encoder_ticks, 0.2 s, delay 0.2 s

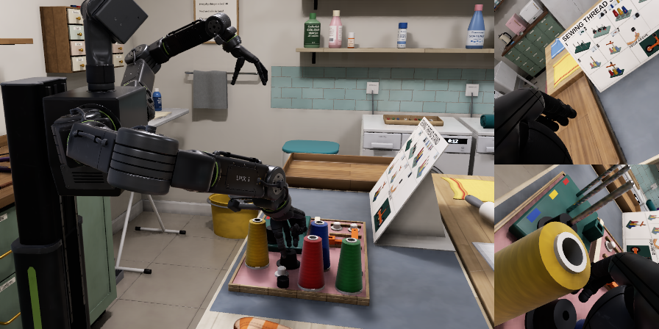R joints 99 58 -115 114 86 -34 -18, 496 -162 54, 20 -8 -98, 34 94 -1, 48, tips 13 9 105, 20 70 106, 5 70 105, -8 34 56, -18 33 50. L joints 30 113 1 110 110 -76 19, 392 412 366, 0 0 -100, -100 0 0, 81, tips 13 10 103, 18 -89 104, 3 -90 105, -11 -90 102, -24 -88 86. Torso joints 704. Base. Camera 436 -1170 500, -3 97 -25, 100 3 0
3174,2704,739,3340,3028,1665,1842,48,13,9,105,20,70,106,5,70,105,-8,34,56,-18,33,50,2388,3336,2057,3301,3297,1182,2269,81,13,10,103,18,-89,104,3,-90,105,-11,-90,102,-24,-88,86,704,0,0,2048

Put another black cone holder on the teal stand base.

3147,2695,733,3328,3002,1687,1849,27,13,18,105,20,60,106,5,59,105,-8,33,56,-18,33,50,2389,3336,2056,3301,3297,1182,2269,81,13,10,103,18,-89,104,3,-90,105,-11,-90,102,-24,-88,86,704,0,0,2048
